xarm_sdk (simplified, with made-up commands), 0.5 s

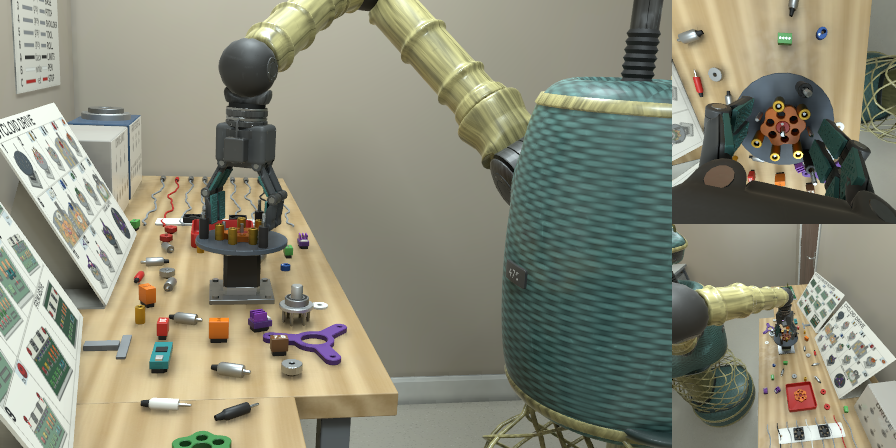R 584 -177 124, 1 0 -100, -89 45 -1, 83. Camera 667 894 375, -21 -95 -23, -98 20 5
arm.set_servo_cartesian([584.3, -177.3, 123.8, -179.5, 0.3, -116.6])
arm.set_gripper_position(632)

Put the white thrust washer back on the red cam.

arm.set_servo_cartesian([584.0, -178.0, 172.5, -179.4, 0.3, -116.6])
